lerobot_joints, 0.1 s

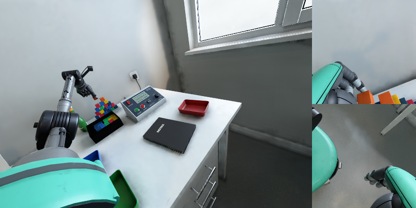R joints 35 104 -129 134 -65 -48 133, 18 -341 516, -33 0 -94, 94 0 -33, 96, tips 15 -12 123, 21 106 124, 4 106 125, -13 107 122, -28 104 102. L joints 86 85 -16 36 35 -71 36, 349 913 912, 24 10 -97, 5 -99 -9, 11, tips 15 -28 124, 15 -64 125, 7 -45 63, -10 -43 56, -22 -42 51. Torso joints 76. Base. Head 48 15. Camera 234 70 1115, 50 72 -48, 69 -67 -28
{"right_j1.pos": 35.0, "right_j2.pos": 103.9, "right_j3.pos": -129.0, "right_j4.pos": 134.1, "right_j5.pos": -65.1, "right_j6.pos": -47.7, "right_j7.pos": 133.3, "right_grip.pos": 100, "right_thumb_x.pos": 15.0, "right_thumb_y.pos": -12.0, "right_thumb_z.pos": 123.1, "right_index_x.pos": 21.1, "right_index_y.pos": 105.7, "right_index_z.pos": 124.2, "right_middle_x.pos": 4.0, "right_middle_y.pos": 106.2, "right_middle_z.pos": 125.3, "right_ring_x.pos": -12.5, "right_ring_y.pos": 106.7, "right_ring_z.pos": 121.6, "right_little_x.pos": -28.2, "right_little_y.pos": 104.4, "right_little_z.pos": 102.2, "left_j1.pos": 85.7, "left_j2.pos": 85.0, "left_j3.pos": -15.6, "left_j4.pos": 35.7, "left_j5.pos": 34.7, "left_j6.pos": -71.5, "left_j7.pos": 36.4, "left_grip.pos": 12, "left_thumb_x.pos": 14.7, "left_thumb_y.pos": -28.4, "left_thumb_z.pos": 124.1, "left_index_x.pos": 15.0, "left_index_y.pos": -64.5, "left_index_z.pos": 125.3, "left_middle_x.pos": 6.6, "left_middle_y.pos": -44.8, "left_middle_z.pos": 62.5, "left_ring_x.pos": -10.0, "left_ring_y.pos": -43.4, "left_ring_z.pos": 55.8, "left_little_x.pos": -21.7, "left_little_y.pos": -41.6, "left_little_z.pos": 51.4, "t1.pos": 76.3, "forward.pos": 0.0, "left.pos": 0.0, "turn_left.pos": 0.0, "pan.pos": 47.9, "tilt.pos": 15.0}

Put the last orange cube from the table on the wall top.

{"right_j1.pos": 35.0, "right_j2.pos": 103.9, "right_j3.pos": -129.0, "right_j4.pos": 134.1, "right_j5.pos": -65.0, "right_j6.pos": -47.7, "right_j7.pos": 133.3, "right_grip.pos": 100, "right_thumb_x.pos": 14.9, "right_thumb_y.pos": -11.9, "right_thumb_z.pos": 123.1, "right_index_x.pos": 21.1, "right_index_y.pos": 105.6, "right_index_z.pos": 124.3, "right_middle_x.pos": 3.9, "right_middle_y.pos": 106.2, "right_middle_z.pos": 125.3, "right_ring_x.pos": -12.6, "right_ring_y.pos": 106.7, "right_ring_z.pos": 121.6, "right_little_x.pos": -28.2, "right_little_y.pos": 104.3, "right_little_z.pos": 102.2, "left_j1.pos": 83.1, "left_j2.pos": 85.6, "left_j3.pos": -15.8, "left_j4.pos": 36.1, "left_j5.pos": 36.8, "left_j6.pos": -70.6, "left_j7.pos": 37.4, "left_grip.pos": 0, "left_thumb_x.pos": 16.2, "left_thumb_y.pos": -40.8, "left_thumb_z.pos": 120.6, "left_index_x.pos": 16.9, "left_index_y.pos": -53.2, "left_index_z.pos": 121.8, "left_middle_x.pos": 6.6, "left_middle_y.pos": -44.3, "left_middle_z.pos": 62.8, "left_ring_x.pos": -10.4, "left_ring_y.pos": -42.9, "left_ring_z.pos": 55.9, "left_little_x.pos": -21.0, "left_little_y.pos": -40.7, "left_little_z.pos": 51.6, "t1.pos": 76.3, "forward.pos": 0.0, "left.pos": 0.0, "turn_left.pos": 0.0, "pan.pos": 47.8, "tilt.pos": 15.1}
